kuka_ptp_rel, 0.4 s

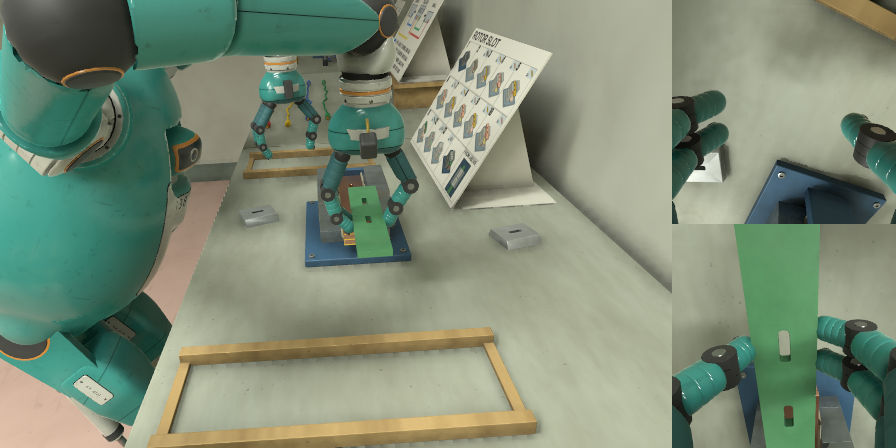R joints -30 123 61 110 -67 82 47, 423 -334 116, 0 0 -100, -99 12 0, 34, tips 0 -26 145, 12 26 147, -12 26 146. L joints 123 60 -78 131 -74 83 110, 347 83 93, 0 0 -100, 97 24 0, 72, tips 0 46 145, 12 -44 147, -12 -44 147. Torso joints 402. Base. Camera 305 -941 401, 11 90 -43, 99 -15 -5

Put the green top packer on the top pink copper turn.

R: PTP_REL {A1 0.69, A2 5.75, A3 0.00, A4 2.06, A5 2.03, A6 -3.34, A7 6.21}
R: GRIP(19.6)
L: GRIP(72.5)
